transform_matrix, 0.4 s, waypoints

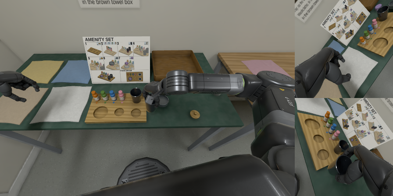R 390 -103 136, -1 0 -100, 89 45 -1, 56, tips 17 8 124, 24 79 125, 7 79 125, -10 43 56, -22 42 51. L 467 409 223, 0 0 -100, -82 57 0, 27, tips 15 -18 124, 16 -76 125, 6 -43 74, -10 -40 66, -21 -39 60. Base. Head -12 52. Camera 73 -14 593, 59 -13 -80, -21 -98 0
right matrix: -0.453 0.891 -0.005 0.390 0.891 0.453 -0.004 -0.103 -0.001 -0.007 -1.000 0.136; gripper: 0.056; thumb: 0.017 0.008 0.124; index: 0.024 0.079 0.125; middle: 0.007 0.079 0.125; ring: -0.010 0.043 0.056; little: -0.022 0.042 0.051
left matrix: -0.566 -0.824 0.003 0.467 -0.824 0.566 0.001 0.409 -0.002 -0.002 -1.000 0.223; gripper: 0.027; thumb: 0.015 -0.018 0.124; index: 0.016 -0.076 0.125; middle: 0.006 -0.043 0.074; ring: -0.010 -0.040 0.066; little: -0.021 -0.039 0.060
base: 0.000 0.000 0.000
head: -0.209 0.909

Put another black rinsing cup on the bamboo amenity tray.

right matrix: -0.543 0.839 0.003 0.399 0.839 0.543 0.002 -0.046 0.001 0.004 -1.000 0.128; gripper: 0.042; thumb: 0.017 0.035 0.120; index: 0.023 0.066 0.123; middle: 0.006 0.065 0.122; little: -0.021 0.042 0.050
left matrix: -0.566 -0.824 0.003 0.467 -0.824 0.566 -0.001 0.409 -0.001 -0.003 -1.000 0.223
